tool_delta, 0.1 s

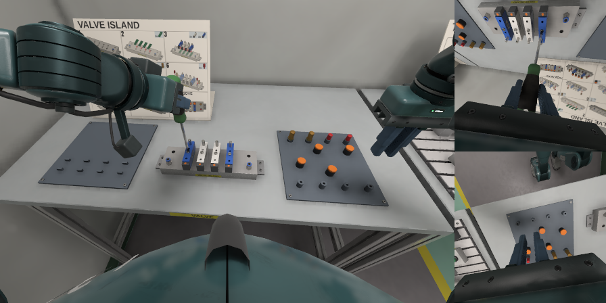R 305 276 255, -1 100 0, -100 -1 6, 15. L -104 223 336, 28 65 70, -94 4 34, 32. Base. Head 0 48. Camera 428, 0 74 67, 100 0 0

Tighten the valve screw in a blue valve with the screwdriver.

R500500500 L503501503512501511486 B500500500
